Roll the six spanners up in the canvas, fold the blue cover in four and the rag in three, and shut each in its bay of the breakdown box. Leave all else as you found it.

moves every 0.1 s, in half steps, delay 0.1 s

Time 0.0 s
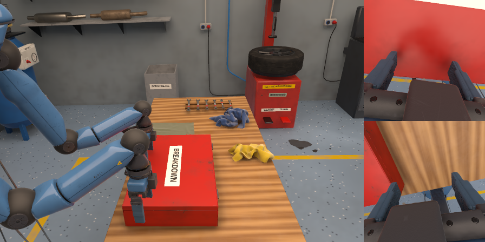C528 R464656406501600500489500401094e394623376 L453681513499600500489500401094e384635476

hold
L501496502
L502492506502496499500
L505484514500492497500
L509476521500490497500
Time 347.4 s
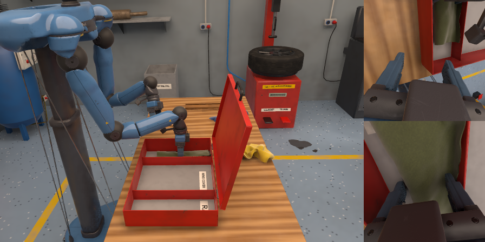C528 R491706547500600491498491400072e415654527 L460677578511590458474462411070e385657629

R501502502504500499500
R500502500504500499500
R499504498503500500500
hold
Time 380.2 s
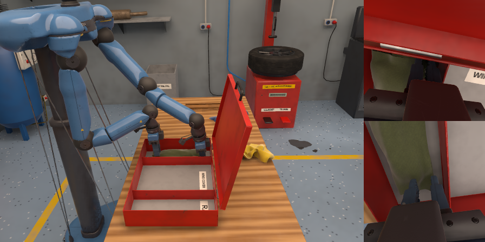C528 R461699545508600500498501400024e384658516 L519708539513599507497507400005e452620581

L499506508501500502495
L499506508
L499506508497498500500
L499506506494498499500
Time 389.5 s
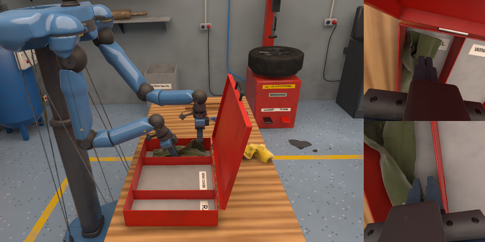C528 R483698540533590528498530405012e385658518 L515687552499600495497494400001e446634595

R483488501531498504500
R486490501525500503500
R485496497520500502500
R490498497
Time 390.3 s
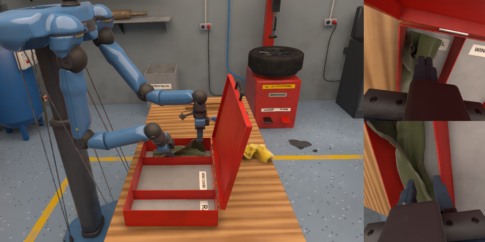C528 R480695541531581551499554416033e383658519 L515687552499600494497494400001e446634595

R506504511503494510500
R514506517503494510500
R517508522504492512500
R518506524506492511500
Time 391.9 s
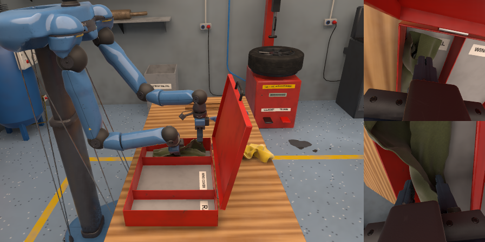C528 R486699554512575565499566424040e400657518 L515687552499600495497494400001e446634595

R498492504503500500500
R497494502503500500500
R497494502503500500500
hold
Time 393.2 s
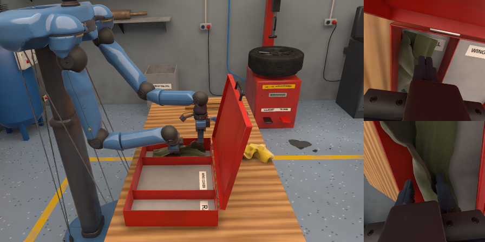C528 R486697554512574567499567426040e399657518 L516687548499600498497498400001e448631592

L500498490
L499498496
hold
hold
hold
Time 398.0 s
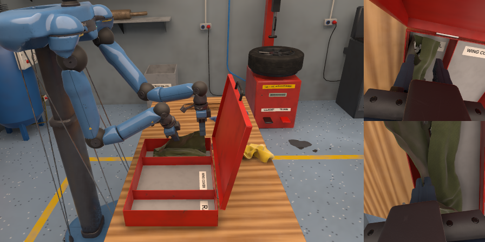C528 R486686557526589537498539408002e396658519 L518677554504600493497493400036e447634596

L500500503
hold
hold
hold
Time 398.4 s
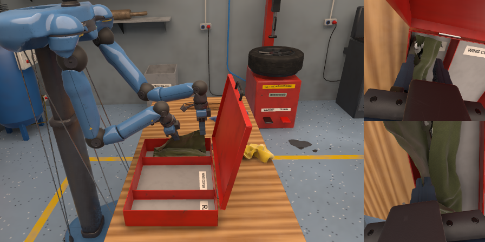C528 R486685557527589536498538408002e397658519 L519677555504600492497492400036e447634597

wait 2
L500500510494500499510
L500502520488500501500
L498506524484500502500
L498508524484500502500
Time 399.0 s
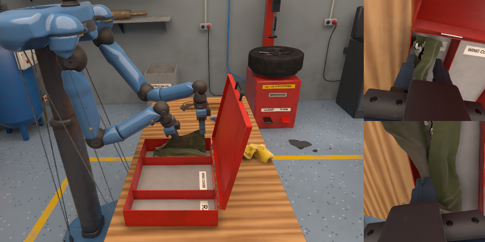C528 R486685557527589536498538408002e397658519 L519677558503599487497487401036e446637601

L498516520485500504500
L497520510485500504500
L496524505488500504500
L498524501494502505500
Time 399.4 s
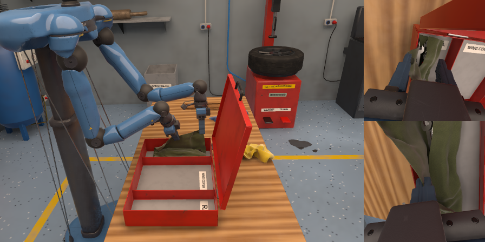C528 R486685557527589536498538408002e397658519 L518681561501597476498476403046e445639605

L500522500495502504500
L500516500
L498510501
hold
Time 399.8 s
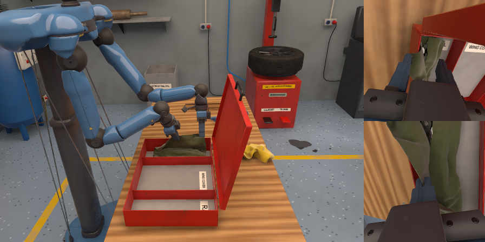C528 R486685557527589536498538408002e397658519 L518685561498596472497472404046e445639606

hold
hold
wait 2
L498492501498500501500
L497486502496500501500
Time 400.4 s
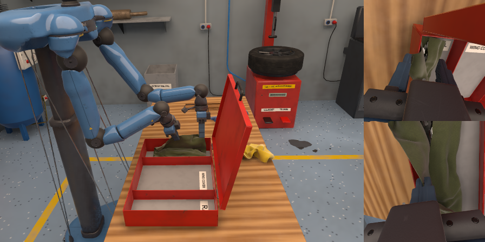C528 R486685557527589536498538408002e397658519 L518686561498596472497472404046e444640606

L498484504494500499500
L501486507493500501500
L500492513493500501500
L499496516493500501500
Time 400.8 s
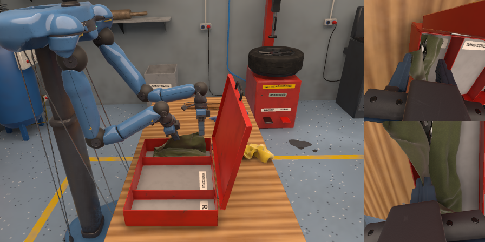C528 R486685557527589536498538408002e397658519 L518683563498595468498467405046e444641609

L497498515491500502500
L498500514493500501500
L499502508
hold
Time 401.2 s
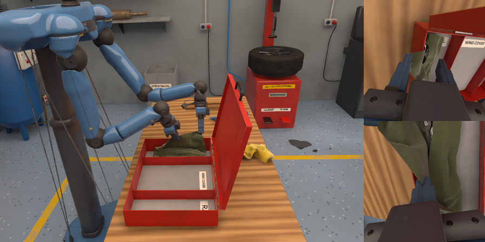C528 R486685557527589536498538408002e397658519 L517683566497593463498463407046e443642611

hold
hold
L501494507490500500500
L499490516483500501500
L499490521477500500500
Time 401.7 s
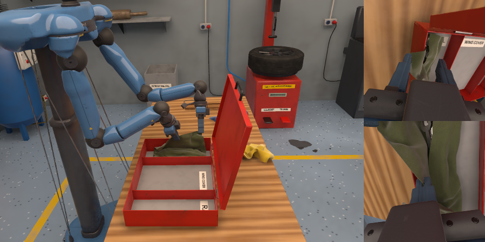C528 R486685557527589536498538408002e397658519 L517682566497591460498460409046e443642612

L500492523473500501500
L500496523470500501500
L500500520467500500500
L497506515471500502500
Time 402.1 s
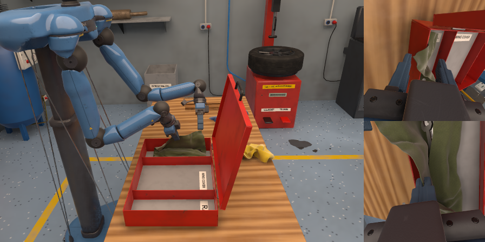C528 R486685557527589536498538408002e397658520 L517681571497582442498442418046e440644618

L499512511476500501500
L501512507480500500500
L499510506487500500500
L500504503493500501500
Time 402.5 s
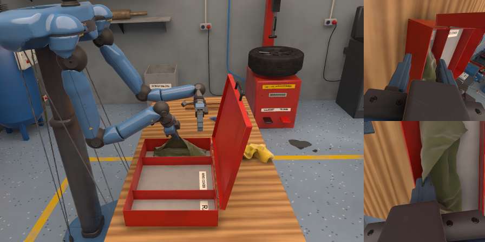C528 R486685557527589536498538408002e397658519 L517683574496569427499427431046e439646622

hold
L499500498
hold
hold
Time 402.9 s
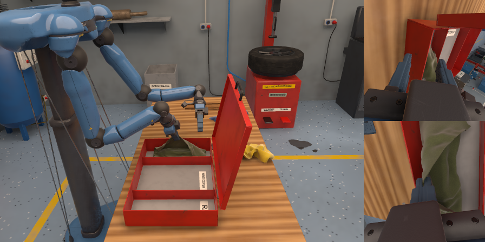C528 R486685557527589536498538408002e397658519 L517683574496566425499425434046e439646623

hold
hold
hold
hold
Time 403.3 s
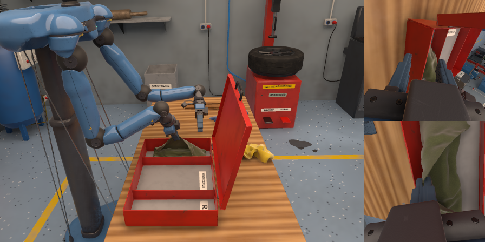C528 R486685557527589536498538408002e397658519 L517683574496566425499425434046e439646623

hold
hold
hold
hold
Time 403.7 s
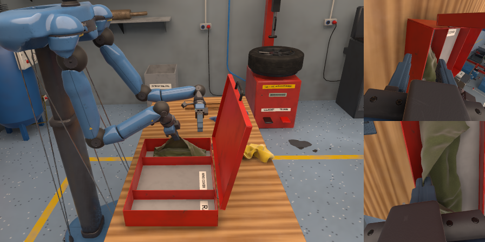C528 R486685557527589536498538408002e397658519 L517683574496566425499425434046e439646623

hold
hold
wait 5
R499500496501498502500 L497492500509500498514
R500500490502498503500 L496482498520498497500
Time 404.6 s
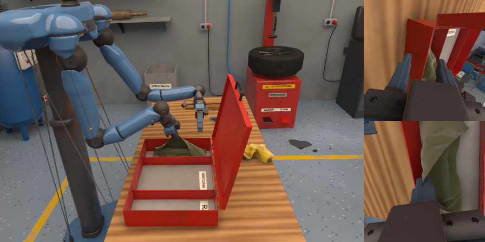C528 R486685557526589536498538408002e397658519 L517683574496567426499426433046e438646623

R500500487504498505500 L495478494528498496500
R501502482505498506500 L493476491530498497500
R504504479506496508500 L492478486530498497500
R504506476506496508500 L492482483530498497500
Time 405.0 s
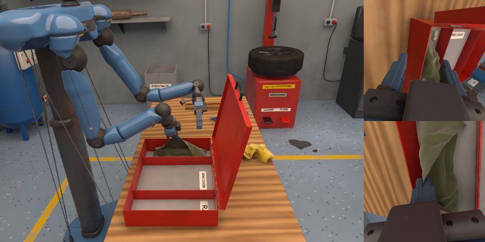C528 R486686554523589539498541409002e398657519 L516679573499579439498439421060e438646620

R503510475506496508500 L493488478529498495500
R502514476506496508500 L492492473526500495500
R502516476505498506500 L493496472522500496500
R499518476506498505500 L496498472516498498500
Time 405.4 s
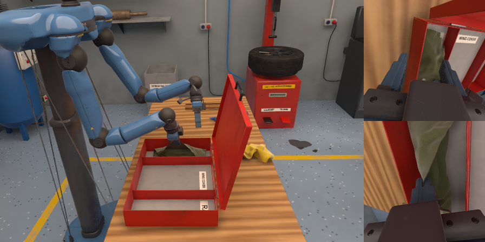C528 R487688549516588544498545411002e401657519 L514676568503591458498459409060e438645613

R498518478506498505500 L494498476512500499500
R500516480504498505500 L495498481509500498500
R498512484502498503500 L497498490
R499510486502498503500
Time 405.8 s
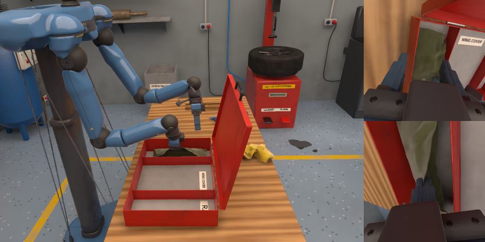C528 R487693544511587549498549413002e402657518 L513676562505595468498468405060e439644609

R500508490
R501504494
hold
R499500498
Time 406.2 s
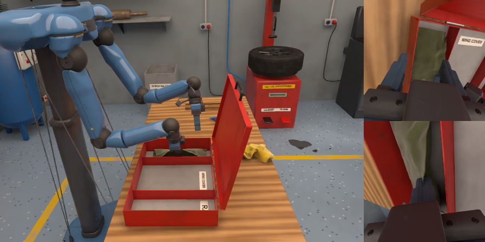C528 R487694542510586550498550413002e403657517 L513676563505595468498468405060e439644609

hold
hold
R498506501496500501500
R500512503490500500500
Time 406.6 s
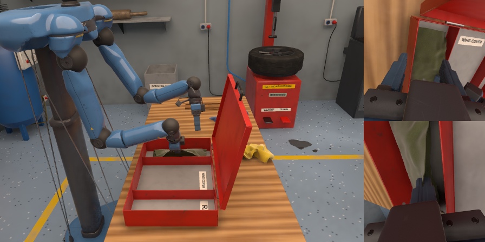C528 R487694542510586550498550413002e403657517 L513676563505595468498468405060e439644609

R501516504486500501500
R501520507483500501500
R501520507483500501500
R499518506483500501500
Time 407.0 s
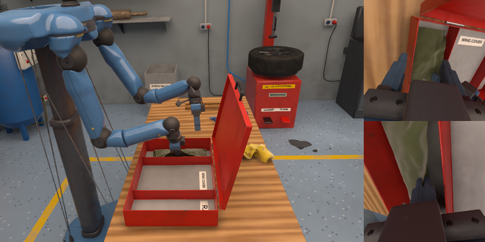C528 R487699543509592539498539408002e403657518 L513676563505595468498468405060e439644609

R500514503484500499500
R501512502489500499514
hold
hold
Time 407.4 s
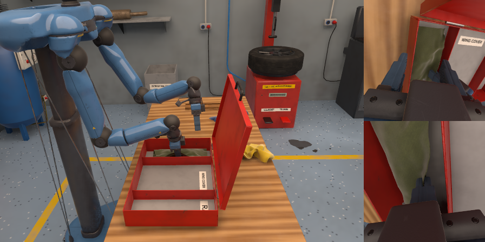C528 R487702544509595530498530405002e403657519 L513676563505595468498468405060e439644609

hold
hold
hold
hold
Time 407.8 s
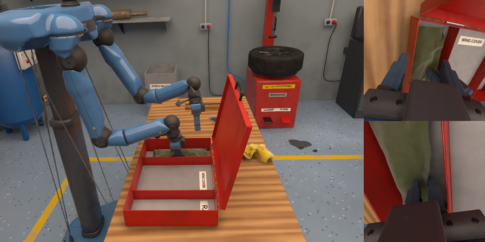C528 R487702543510595530498530405016e403657519 L513676563505595468498468405060e439644609

R499494498
R496488495499500498500
R494484492498500497500
R491480492496502495500
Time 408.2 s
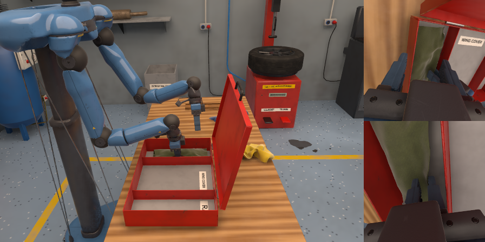C528 R487700543510595529498530405016e403657519 L513676563505595468498468405060e439644609

R487476493496502495500
R484474492496502495500
R484472492496502495500
R482474494496502495500
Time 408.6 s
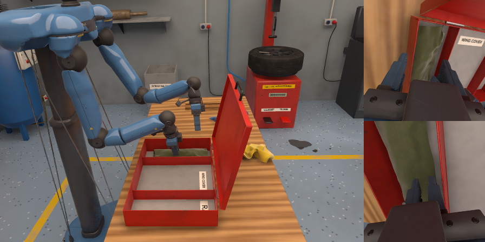C528 R484695541514595527498527404016e399657519 L513676563505595468498468405060e439644609

R484478495498500494500
R485482497499500496500
R489486496498502497500
R492490496
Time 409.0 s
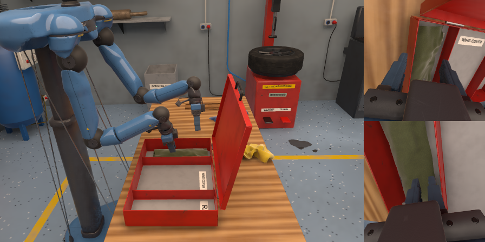C528 R480690540519595525498525403016e394658518 L513676563505595468498468405060e439644609

hold
hold
hold
R492500486494498502540 L496502482504500499496
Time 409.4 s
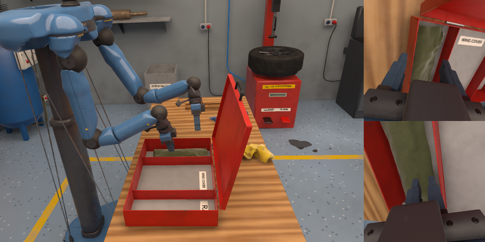C528 R480689539519595524498525403016e393658518 L513676563505595468498468405060e439644609

R481500472488498507500 L493506465510500500500
R473500462485500509500 L492512451514500499500
R471500459483500508500 L493516442516500498506
R476502466483498508500 L494516437516500498500
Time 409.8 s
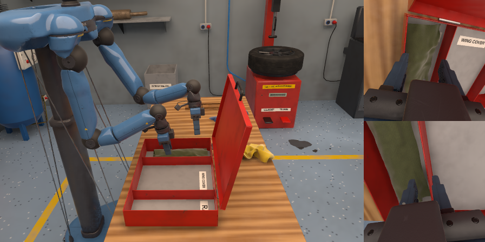C528 R475689533514598515497515401036e393658518 L512678554505597476498476403056e439642604

R482504476485498509500 L494514437516500501500
R487508487488500507500 L495520435516500501500
R491514495489500506500 L495530435516500498500
R493518498491500505500 L492532435513500497500
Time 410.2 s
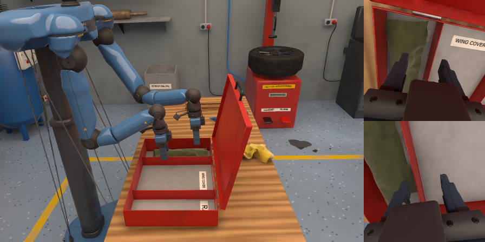C528 R471691528508600503498504400056e392658518 L510684538505599490498491400056e443635590

R497516500495500504500 L492528438512500499500
R499512498497500502500 L496524455510500500500
R499510498 L499524473506500498500
R498506501 L502522486502500499500
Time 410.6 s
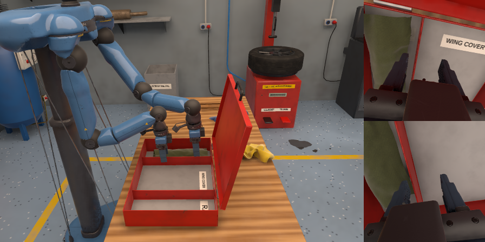C528 R471694528506600500498501400056e392658518 L509690528506600498498498400056e445628582

L501518494500500500500
L499516498
R500500500 L499512498502500499500
L499508498
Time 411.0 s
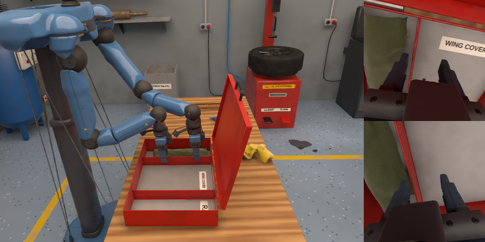C528 R471695528506600500498501400056e391658518 L509694527506600499498499400056e446625580

L500504497
L500502500
hold
hold
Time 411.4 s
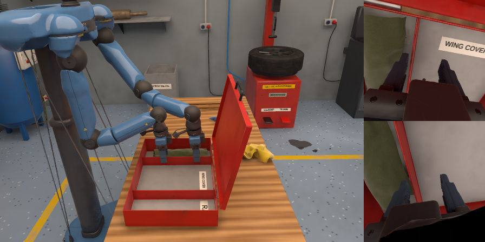C528 R471695528506600500498501400056e391658518 L510695526506600499498499400056e446625579

R498510501 L498512501
R496524501 L497524500
R496534501 L497530500
R497538500 L498534501
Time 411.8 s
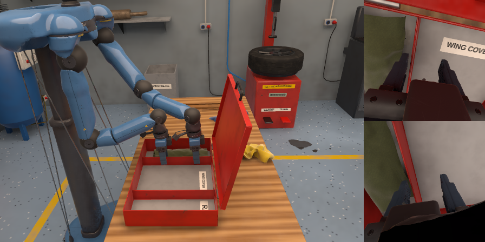C528 R470698528506600500498501400056e390658518 L509698526506600499498499400056e446624579

R500536500 L498536501
R500530500 L502532499
R498524501 L502526499
R500520503 L498518501
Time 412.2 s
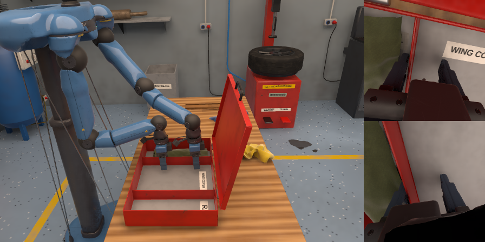C528 R470707528506600500498501400056e388658518 L509707526506600499498500400056e449619576

R501514502 L498512501
R500506500 L500508500
hold
hold
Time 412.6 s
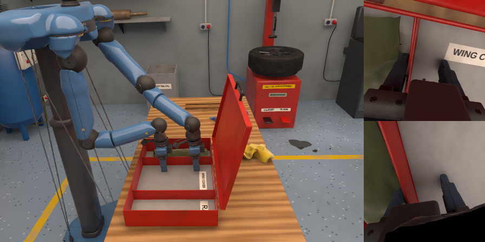C528 R470708528506600501498501400056e388658518 L509709527506600499498499400056e450617576

hold
R500502503 L500502503
R499502508 L501504507
R500502513 L501502512
